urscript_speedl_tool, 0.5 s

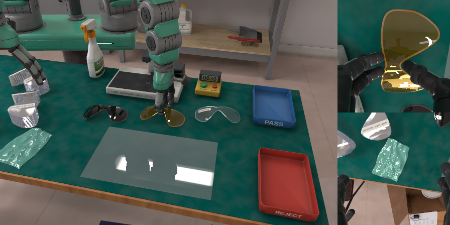R -412 412 692, 0 100 0, 100 0 1, 126, tips 0 -75 146, 12 74 147, -12 74 147. L -12 588 801, 0 100 0, -34 0 -94, 26, tips 0 22 145, 12 -21 146, -12 -21 146. Camera 621, 0 60 80, 100 -1 0

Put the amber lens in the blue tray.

speedl(in_tool([0.000, 0.000, 0.000, 0.00, 0.00, 0.00]), a=5) # right
rq_move(0) # right
set_thumb([0.000, 0.000, 0.000]) # right
set_index([0.000, 0.000, 0.000]) # right
set_middle([0.000, 0.000, 0.000]) # right
speedl(in_tool([0.069, -0.035, -0.142, 0.01, 0.00, 0.31]), a=5) # left
rq_move(232) # left
set_thumb([0.000, 0.000, 0.000]) # left
set_index([0.000, 0.000, 0.000]) # left
set_middle([0.000, 0.000, 0.000]) # left
